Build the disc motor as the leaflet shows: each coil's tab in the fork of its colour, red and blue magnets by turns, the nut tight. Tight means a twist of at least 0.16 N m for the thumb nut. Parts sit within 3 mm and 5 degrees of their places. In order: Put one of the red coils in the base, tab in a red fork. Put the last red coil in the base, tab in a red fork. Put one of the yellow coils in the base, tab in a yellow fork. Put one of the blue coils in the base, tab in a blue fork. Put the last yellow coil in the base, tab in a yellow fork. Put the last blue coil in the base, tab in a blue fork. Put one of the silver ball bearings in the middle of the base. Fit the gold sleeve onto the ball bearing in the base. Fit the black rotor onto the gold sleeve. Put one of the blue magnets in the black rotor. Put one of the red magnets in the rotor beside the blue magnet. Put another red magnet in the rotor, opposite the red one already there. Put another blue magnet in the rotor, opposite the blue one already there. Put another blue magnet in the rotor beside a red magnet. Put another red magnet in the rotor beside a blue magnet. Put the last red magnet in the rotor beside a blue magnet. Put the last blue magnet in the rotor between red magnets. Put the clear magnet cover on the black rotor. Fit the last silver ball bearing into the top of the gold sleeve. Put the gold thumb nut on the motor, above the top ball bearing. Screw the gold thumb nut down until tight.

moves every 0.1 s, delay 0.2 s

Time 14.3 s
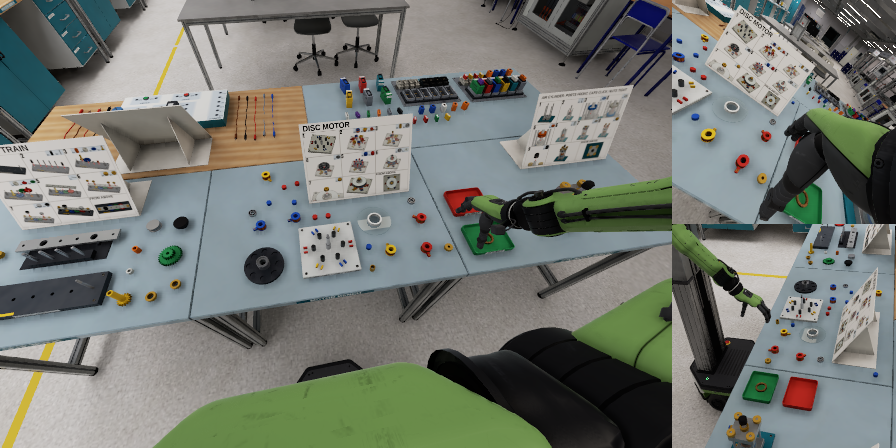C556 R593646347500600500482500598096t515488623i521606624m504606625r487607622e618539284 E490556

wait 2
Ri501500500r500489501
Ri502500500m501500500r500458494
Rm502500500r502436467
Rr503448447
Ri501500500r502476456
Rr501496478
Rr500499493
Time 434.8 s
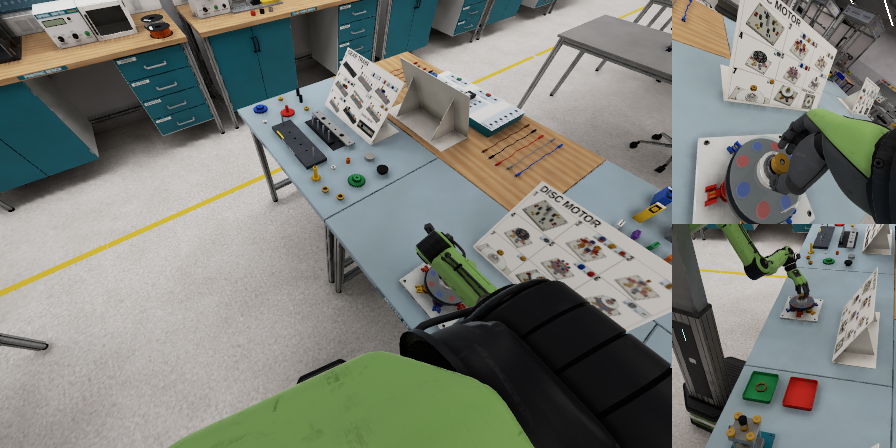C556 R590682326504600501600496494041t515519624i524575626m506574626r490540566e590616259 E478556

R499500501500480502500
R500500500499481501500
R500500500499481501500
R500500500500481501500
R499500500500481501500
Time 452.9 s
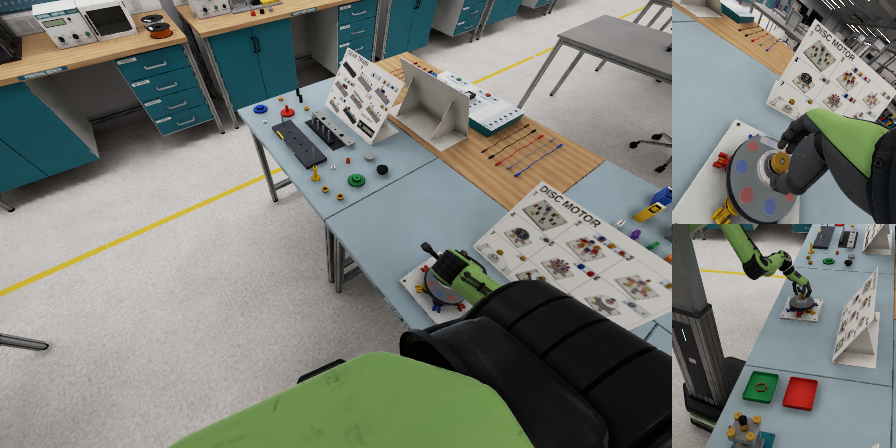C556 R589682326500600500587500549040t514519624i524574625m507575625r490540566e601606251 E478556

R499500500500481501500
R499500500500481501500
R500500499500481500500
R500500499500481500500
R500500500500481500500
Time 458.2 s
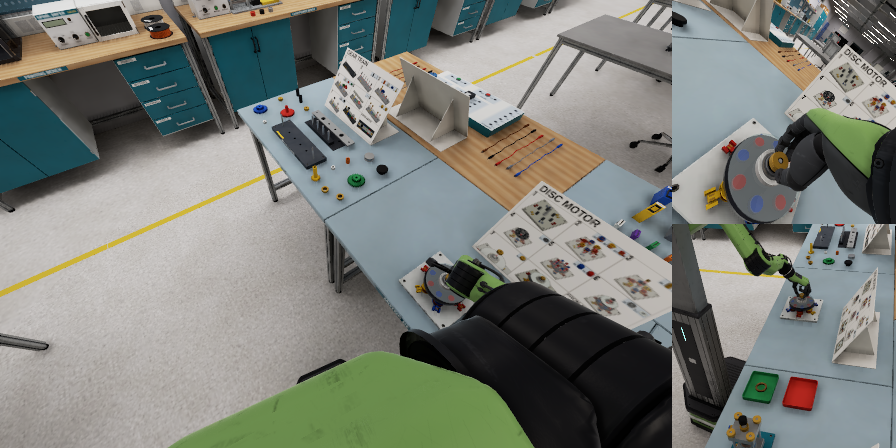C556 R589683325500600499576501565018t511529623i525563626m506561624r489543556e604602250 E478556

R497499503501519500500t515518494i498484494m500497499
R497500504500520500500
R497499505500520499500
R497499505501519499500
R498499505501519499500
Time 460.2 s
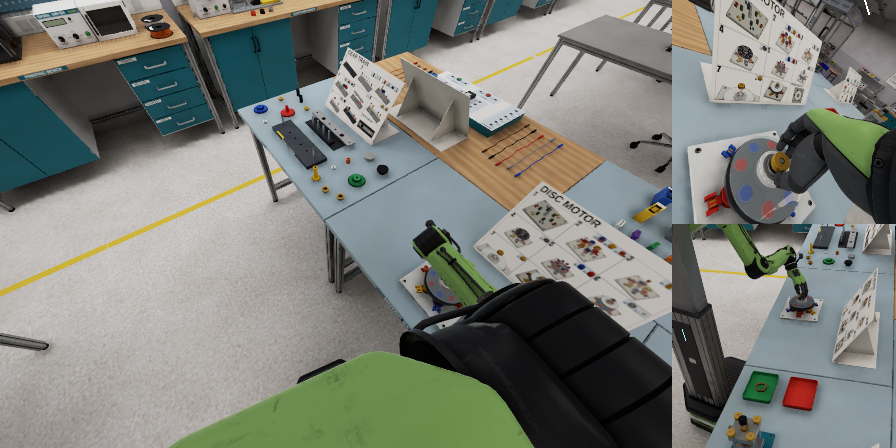C556 R589682326507600500596493473037t512520624i525573626m506571625r490541560e584619264 E478556

R500500500500496501500m500498500r500500503
R501500500499488502500
R501500500499482503500
R500500500499481503500
R500500500499481503500
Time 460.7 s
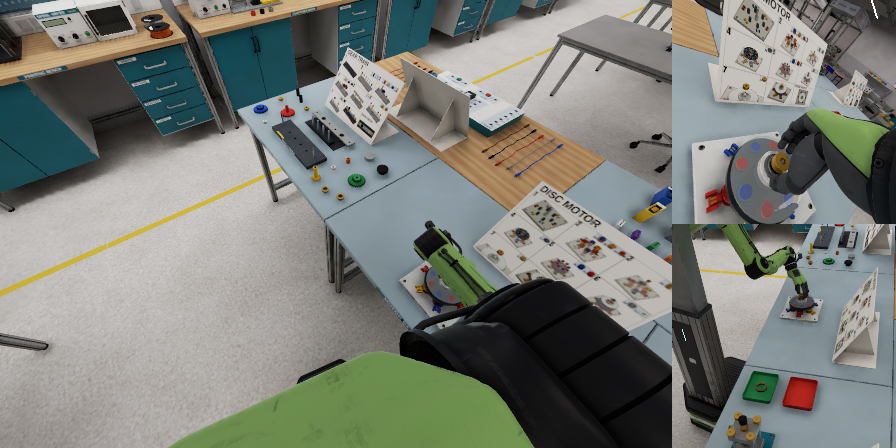C556 R590682326506600500599494485040t515519624i524574626m506575625r490540566e588617261 E478556

R500500500500481502500
R499500499500481502500
R499500499500481502500
R500500500499481501500
R500500500499481501500
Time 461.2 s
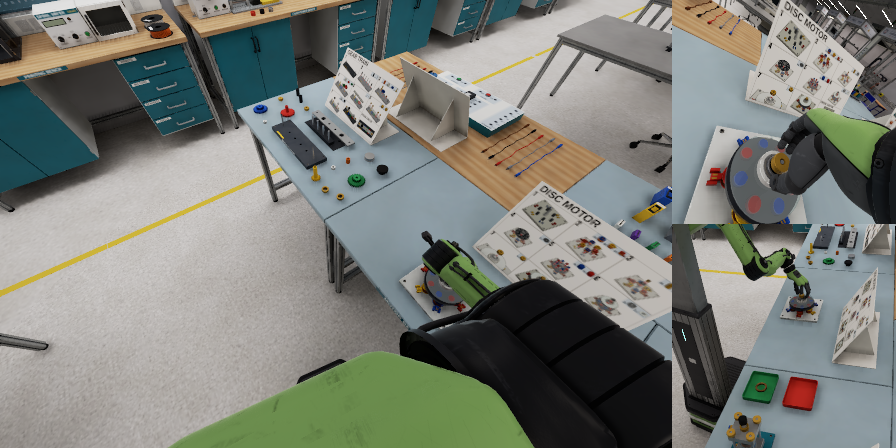C556 R589682326501600500598499521040t515519624i524574626m506574625r490540566e595612255 E478556

R500500500500481501500
R500500500500481501500
R500500500500481501500
R500500500500481501500
R499500500500481501500
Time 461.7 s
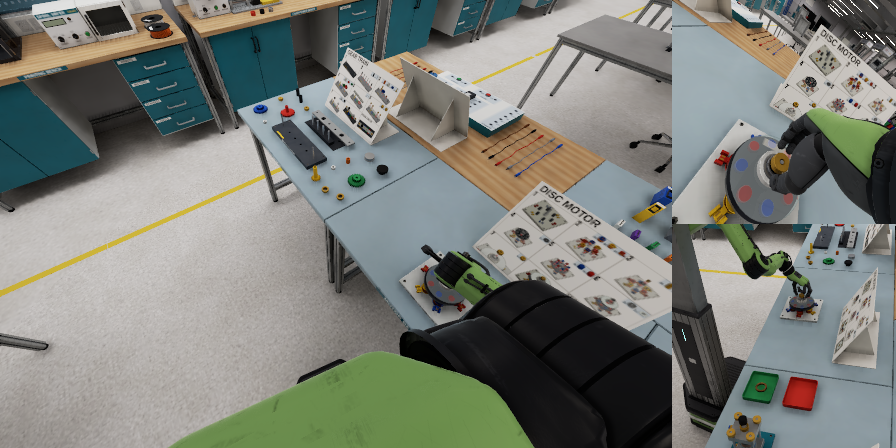C556 R589682326500600499584500554040t515519624i524574626m506574625r490540566e603604251 E478556

R499500500500481500500
R500500500499481500500
R500500499500480500500
R500500500500481501500
R500500500500481500500
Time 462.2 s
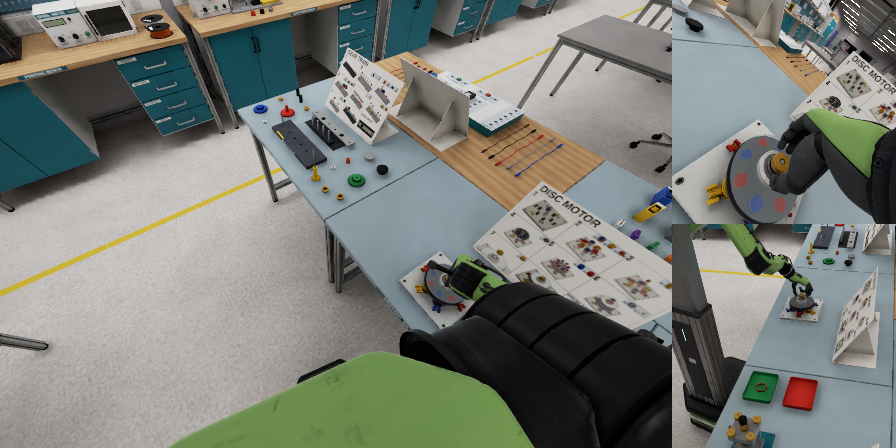C556 R589682326500600499562501578040t515519624i524574626m506574625r490540566e608597250 E478556

R500500499500481500500
R500500499500481500500
R500500500500481500500
R500500500500481500500
R501500500500481500500
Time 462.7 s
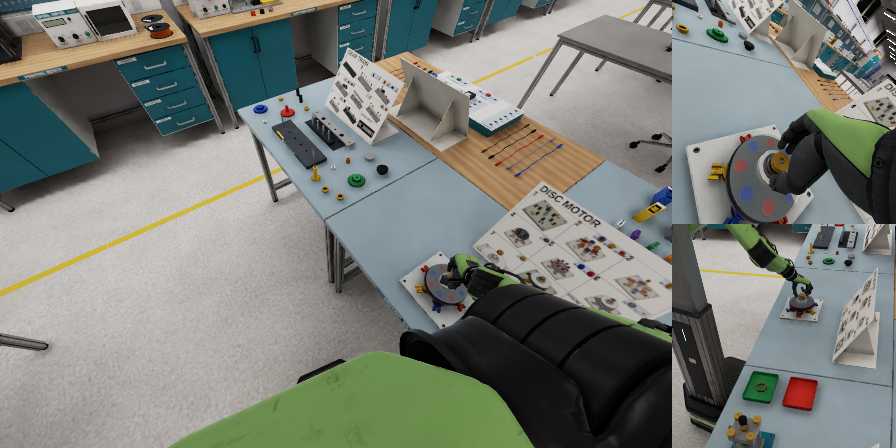C556 R589683325500600498527502596040t515519624i524574626m506574625r490540566e615587253 E478556

R500499500501481501500
R500500500501481501500
R500500500502481500500
R500500499503481499500
R499500499503481500500
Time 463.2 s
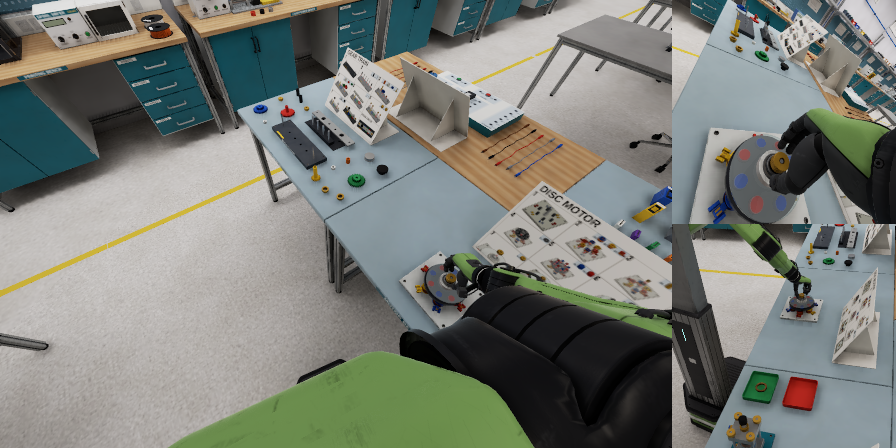C556 R589683325500600500491500600040t515519624i524574626m506574625r490540566e617581256 E478556

R499500499503486500500
hold
hold
R500499500500500500500
hold
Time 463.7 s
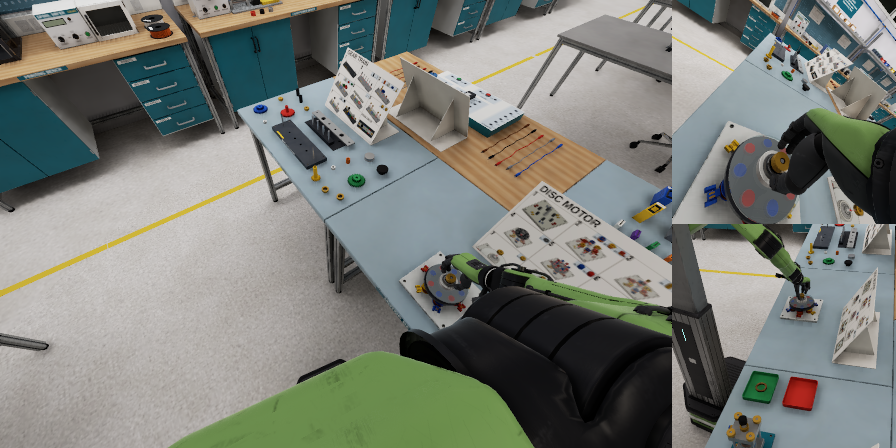C556 R589683325501600504467497594040t515519624i524574626m506574625r490540566e618580257 E478556

R500500500
Rt500505500i500494500m500495500
hold
Ri500494500m500495500
Rt500504500i500494500m500495500
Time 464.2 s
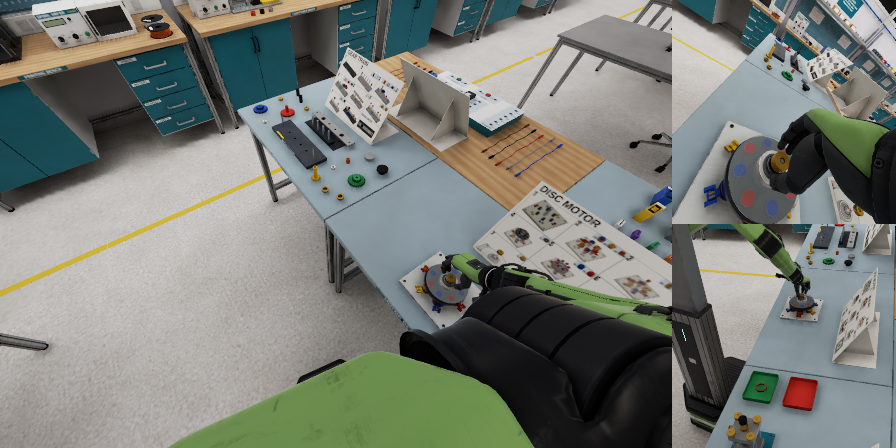C556 R589683325501600504467497594033t515522624i524570626m506571625r490540566e618580257 E478556

Rt500504500i500494500m500495500
Rt500504500i500494500m500495500
Rt500504500i500498499m500495500
Rt500499500i500499499m500495500
R500500500500503500500t500506499i499494499m500498499
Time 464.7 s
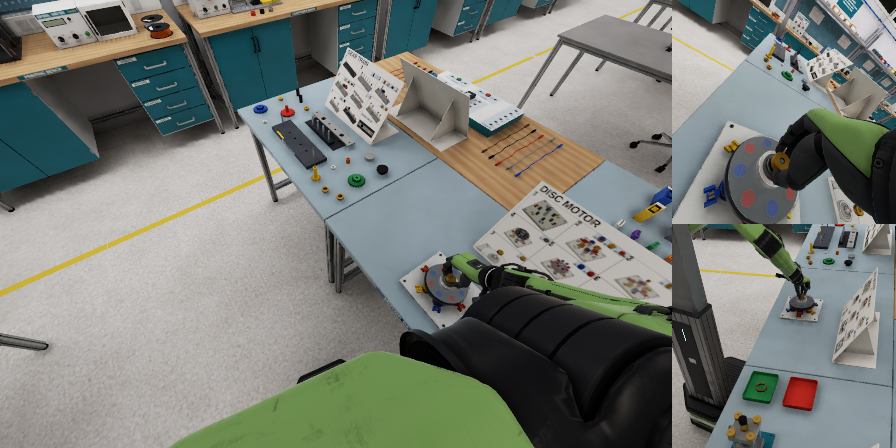C556 R589683325500600504467497594023t515526625i524564626m506564625r490540566e618580257 E478556

R500500500498508501500t501518495i498488497m500493496r500500498
R500500500498513501500t502524492i498486496m499491495r500500497
R500501500498514500500
R500500500498514500500t504524492i498486495m499489496r500500497
R501500501498514500500t506525491i497486495r500500497
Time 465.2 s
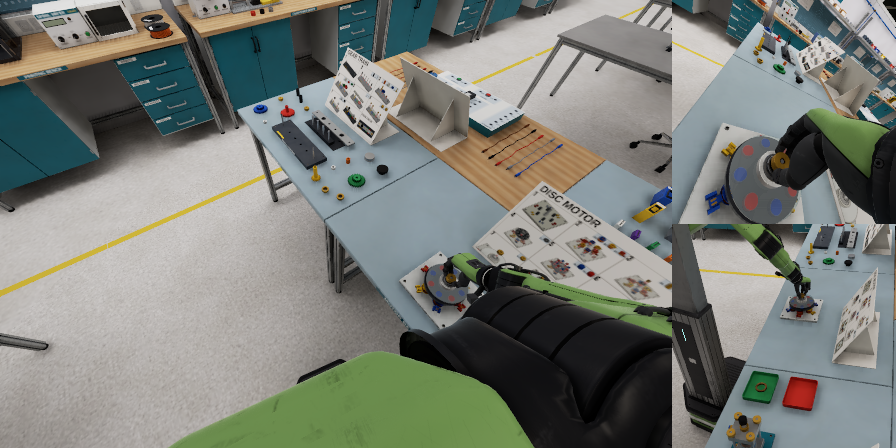C556 R589683325500600501483499599019t513528624i524562626m506563624r490540563e617581256 E478556

R501500501499514500500t507528490i497484495m500487495
R501500500499514499500t509531488i496484494m500486494r500500497
R501500500499514499500t510532487i496484494m499485493
R501499500499514500500r500501497
R501499499499515500500t513532487
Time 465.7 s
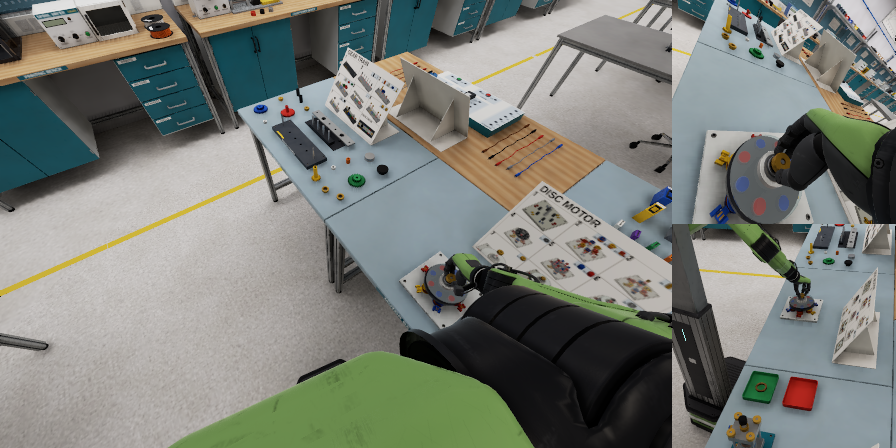C556 R589683325500600499508501600018t509528624i525560625m507563625r490540559e616584254 E478556

R502500499500515500500
R502499499500515500500t517532487r500501499
R502499499500515499500
R500499499500514499500t518532487i496482493m500487494r500501499
R499499499500514500500
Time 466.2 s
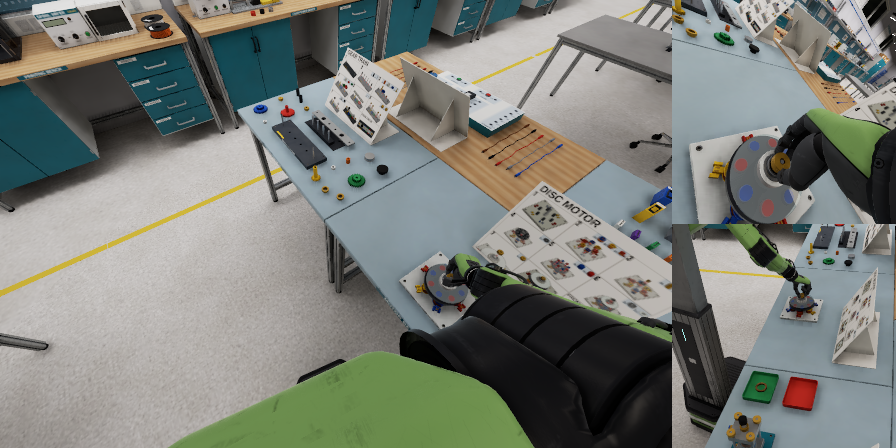C556 R589683326500600498534502594016t508530623i525561626m505561624r490542557e613589252 E478556

R499500499500512500500
Rt520532486i494481492r500501499
hold
hold
Rt520531486i497478491m500492496
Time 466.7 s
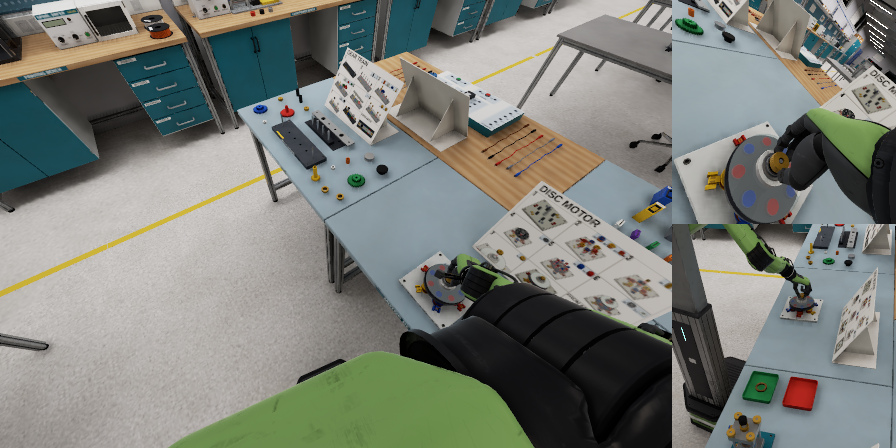C556 R589683326500600499548501588015t508530623i525562626m506560624r490543556e611593251 E478556

hold
R495499501m500494498
Ri495476490m500495498
hold
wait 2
Rt518531486i494475489m500497499
